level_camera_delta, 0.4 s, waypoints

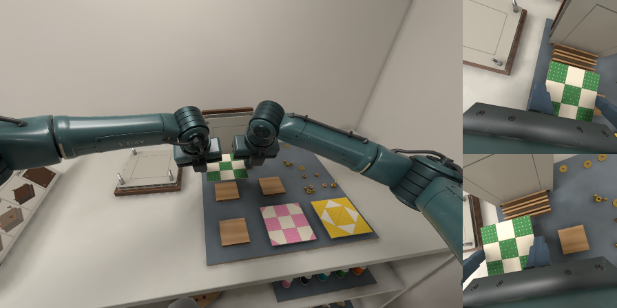R 49 390 459, -12 91 41, 99 7 13, 0. L -82 391 440, -1 90 43, 99 -7 16, 0. Base. Head -12 38. Camera 495, 0 61 79, 100 0 0

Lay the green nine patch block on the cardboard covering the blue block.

R493499498500499502500 L507500499500501498500 B504554490 E500500
